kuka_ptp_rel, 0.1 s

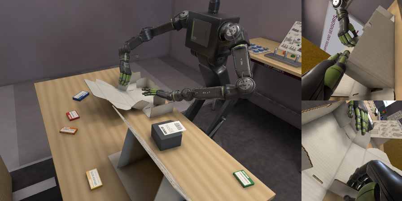R joints 56 42 -67 81 90 -49 -69, 558 -163 71, 35 -1 -94, 6 100 1, 18, tips 15 31 124, 21 63 125, 4 64 125, -13 65 122, -27 67 109. L joints 29 47 -67 100 7 -4 24, 473 88 28, 51 -29 -81, -37 77 -52, 27, tips 52 -106 72, 27 -143 97, 4 -154 102, -15 -131 110, -35 -113 96. Torso joints 469. Base. Camera 1045 998 729, -44 -72 -53, -87 50 3

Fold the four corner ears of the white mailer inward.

R: GRIP(20.0)
L: GRIP(30.9)
